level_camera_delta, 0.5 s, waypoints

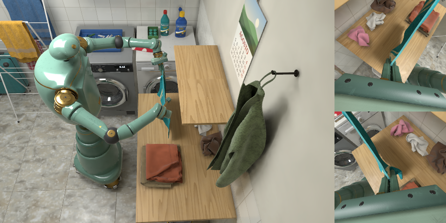R 31 1303 974, 21 82 53, 93 0 -36, 3. L 9 1303 1346, 27 82 -51, -88 0 -47, 3. Base. Camera 2450, 3 80 60, 100 -3 0

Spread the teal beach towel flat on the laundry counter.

R499519500500500500498 L500519500500500500497
